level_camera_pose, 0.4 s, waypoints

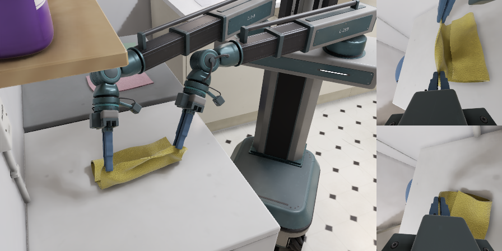R -199 609 627, 6 73 -68, -46 63 63, 4. L -26 608 713, -30 73 -62, -50 43 75, 5. Camera 675, 0 61 80, 100 0 0
R450652407506573432454563563004 L494652428470573438450543575005

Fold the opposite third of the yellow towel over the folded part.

R446653415488574434445550567004 L489653436457575450443521579000
